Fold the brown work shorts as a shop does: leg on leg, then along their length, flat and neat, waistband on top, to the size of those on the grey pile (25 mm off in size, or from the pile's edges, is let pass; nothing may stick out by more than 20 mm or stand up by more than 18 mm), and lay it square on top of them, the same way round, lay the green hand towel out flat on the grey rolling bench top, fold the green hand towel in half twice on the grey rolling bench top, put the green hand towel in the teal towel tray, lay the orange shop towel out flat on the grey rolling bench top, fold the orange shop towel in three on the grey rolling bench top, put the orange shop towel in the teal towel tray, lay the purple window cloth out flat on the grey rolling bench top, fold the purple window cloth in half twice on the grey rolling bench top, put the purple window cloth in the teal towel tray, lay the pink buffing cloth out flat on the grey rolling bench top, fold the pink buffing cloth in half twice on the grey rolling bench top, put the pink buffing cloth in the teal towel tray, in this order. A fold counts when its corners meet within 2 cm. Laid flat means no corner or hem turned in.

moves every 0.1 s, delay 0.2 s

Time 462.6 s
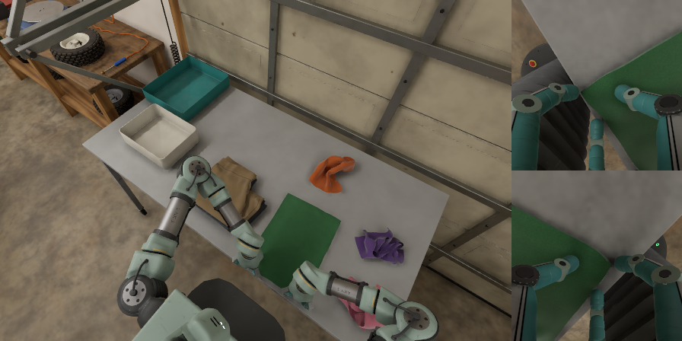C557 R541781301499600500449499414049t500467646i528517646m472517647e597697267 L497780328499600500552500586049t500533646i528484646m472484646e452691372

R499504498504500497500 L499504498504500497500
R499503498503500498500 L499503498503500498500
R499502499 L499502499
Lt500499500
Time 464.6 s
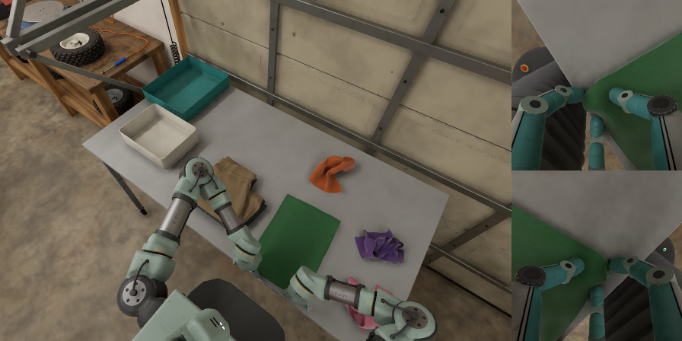C557 R541782301503600506449506414034t500476647i522513646m478513646e597698267 L497782328503600506551493585035t500524647i521488647m477487646e454692371

Rt500505500i496498500m504498500 Lt500495500i496502500m504502500
Rt500505500i496498500m504498500 Lt500495500i496502500m504502500
Rt500505500i496498500m504498500 Lt500495500i496502500m504502500
Rt500505500i496497500m504497500 Lt500495500i496502500m504502500
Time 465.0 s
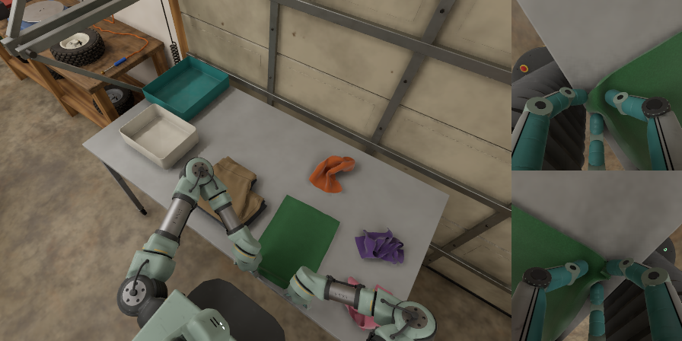C557 R541782301503600506449507414025t500481647i517510646m482511646e597698267 L497782328503600506552493585025t500519647i517490646m481489646e454692371

Rt500505500i496497500m504497500 Lt500495500i496502500m504502500
Rt500505500i496497500m504497500 L499500499t500495500i496502500m504503500
Rt500505500i496497500m505497500 Lt500495500i496503500m504503500
Rt500500499i496497500m505497500 Lt500495500i495503500m505503500
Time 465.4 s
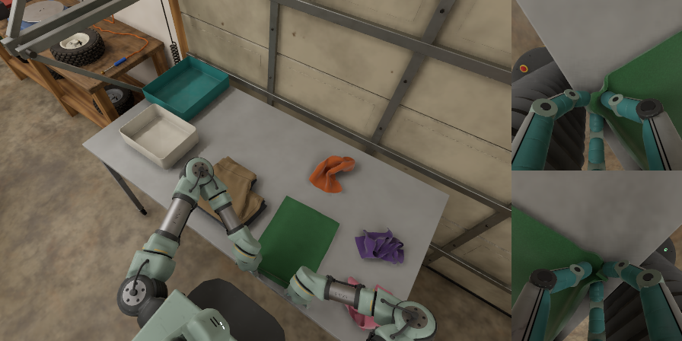C557 R541782302503600506449507414016t500486647i513508647m485508647e597698267 L497782328503600506552493585016t500514647i513492647m484491647e454692371

R500501498t500499500i495497500m506497500 Lt500500499i495504499m506503499
Ri495497500m507497499 Lt500500499i494504499m507503499
R500501499i494497499m508497499 Li493505499m507504499
Ri493496499m509497499 Lt500496499i496503498m505502498
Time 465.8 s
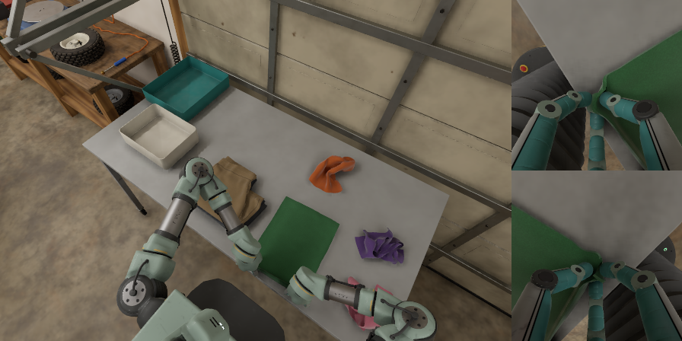C557 R541782301503600506449507414012t500485647i510506648m486506648e597698267 L497782328504600506552493585013t500514647i512493648m486493648e454692371

Ri493496498m504499498 Lt500492497i491505495m509504495
Ri492496498 Lt500488495i487507492m513506492
R501502499t500503499i494498497m507497497
Rt500506497i491496495m512495495 Li488507493
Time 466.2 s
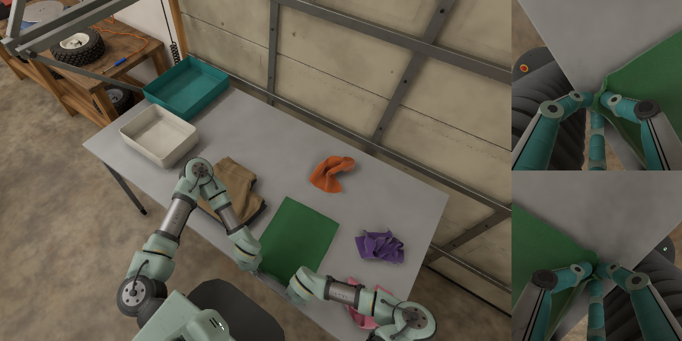C557 R541782301503600506449506414009t500485647i508503648m488505648e597698267 L497782328503600506552493585010t500513647i510494648m488494647e454692371

Rt500510496i487494492m517492492 Lm512506494
Rt500510495i486493491m517492491 Lt500489495i487508492
Lm512507493
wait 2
R501498499 L498498500
R501494500 L499494500
R501487501 L499488501499499501500
R501482502499501499500 L500482502
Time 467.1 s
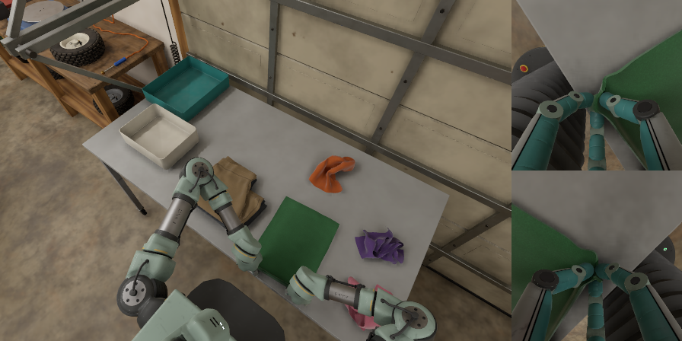C557 R541782301503600506449506414005t500487646i507502648m489504648e597698267 L497781328503600506552493585009t500512647i510494647m488494647e454691371

R502477502499501500500 L501477504498499501500
R502475503498501500500 L502474505
R504474505498500501500 L503474507497500501500
R506474508497500501500 L504475509497500501500
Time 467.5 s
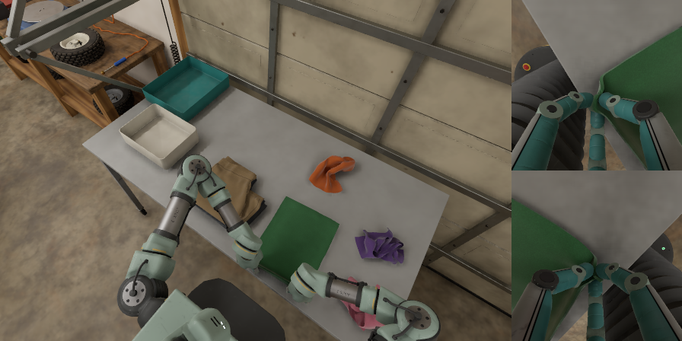C557 R542775302503600505449505414005t500487646i507502648m489504648e597693266 L497775329502600505551495586008t500512647i510493647m489495646e451686371

R507475510497500502500 L505476510497500502500
R507476511497500502500 L507476511498500502500
R507477512 L507477512
R507478512 L508477513499500501500
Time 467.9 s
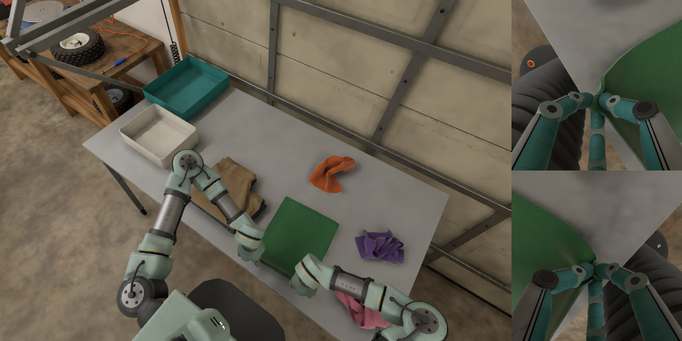C557 R544767305502600502449502414005t500487646i507502648m489504648e597688265 L499768332501600501551498586008t500512647i510493647m489495646e448681371

R508479514 L508478514
R509481514 L509480514
R510481515 L509482516
R510482515 L510483517
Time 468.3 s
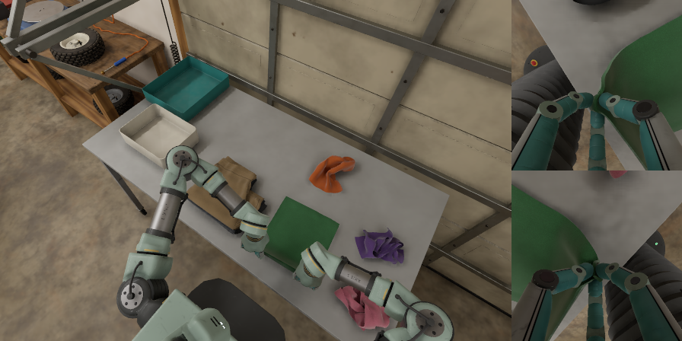C557 R547759311500600500449500414005t500487646i507502648m489504648e597682265 L502759337500600500551500586008t500512647i510493647m489495646e445675370

R510484515 L509484517
R509486514 L508486515
R508490511 L506490511
R506492508 L504493507
